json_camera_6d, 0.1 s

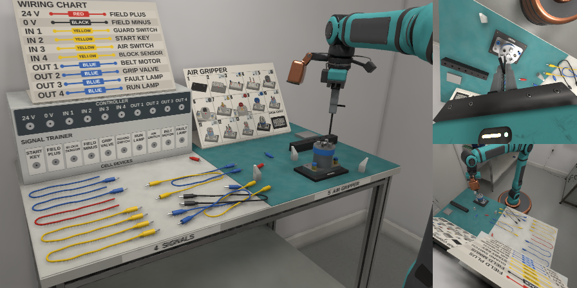R 347 -105 1099, -2 94 35, -36 32 -88, 4. Base. Camera 485, 2 -94 -35
{"arm": {"position": [0.347, -0.105, 1.099], "rotation": [0.932, 0.149, -0.329, -0.361, 0.321, -0.876], "gripper": 0.004}, "base": [0.000, 0.000, 0.000]}

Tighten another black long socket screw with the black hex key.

{"arm": {"position": [0.350, -0.105, 1.099], "rotation": [0.978, -0.049, 0.201, 0.205, 0.348, -0.915], "gripper": 0.000}, "base": [0.000, 0.000, 0.000]}
